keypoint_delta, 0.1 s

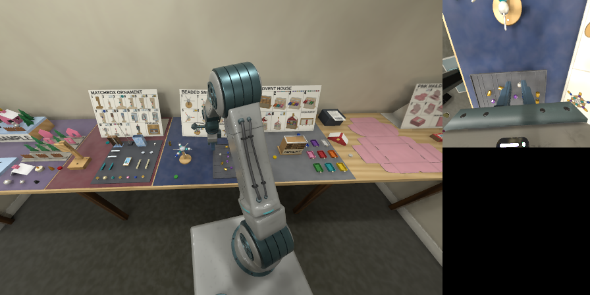R -46 613 552, -1 100 1, -6 -1 100, 21. Base. Camera 712, 0 75 66, 100 0 0

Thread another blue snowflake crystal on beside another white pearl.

R549522517488500501512500499 B500500500
